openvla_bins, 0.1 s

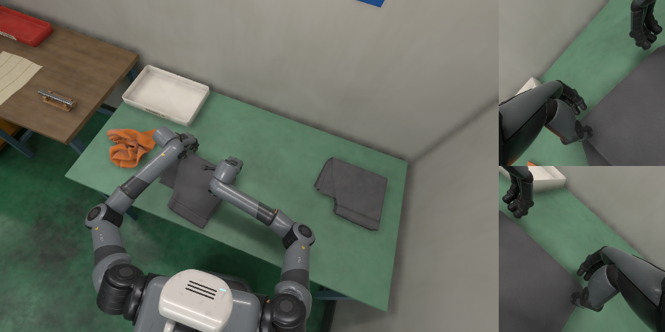R -88 35 1199, -12 53 84, 34 -77 54, 34, tips 17 22 124, 26 72 124, 6 72 124, -15 73 121. L -274 -63 1234, -15 52 84, -58 64 -50, 33, tips 16 -22 124, 26 -72 125, 6 -72 125, -15 -72 121. Base. Camera 1162, 8 -44 -90

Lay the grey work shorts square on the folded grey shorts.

127 128 129 128 129 130 107 128 128 128 128 128 128 128 128 128 128 128 128 129 127 130 128 127 126 104 128 130 128 128 126 128 128 125 128 128 126 128 128 128 128
